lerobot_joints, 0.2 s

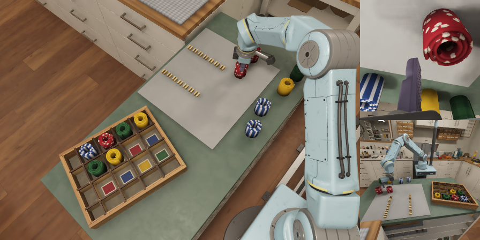R joints 50 52 20 80 -36 60 -69, 535 -382 91, 0 0 -100, 48 -88 0, 66. Torso joints 528. Base. Camera 259 210 910, 34 -29 -89, -75 -66 -7
{"j1.pos": 49.9, "j2.pos": 52.4, "j3.pos": 19.6, "j4.pos": 80.0, "j5.pos": -36.2, "j6.pos": 59.6, "j7.pos": -69.4, "grip.pos": 92, "t1.pos": 528.4, "forward.pos": 0.0, "left.pos": 0.0, "turn_left.pos": 0.0}

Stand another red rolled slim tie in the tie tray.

{"j1.pos": 49.9, "j2.pos": 52.5, "j3.pos": 19.5, "j4.pos": 80.1, "j5.pos": -36.1, "j6.pos": 59.2, "j7.pos": -69.1, "grip.pos": 92, "t1.pos": 528.4, "forward.pos": 0.0, "left.pos": -0.1, "turn_left.pos": 0.0}
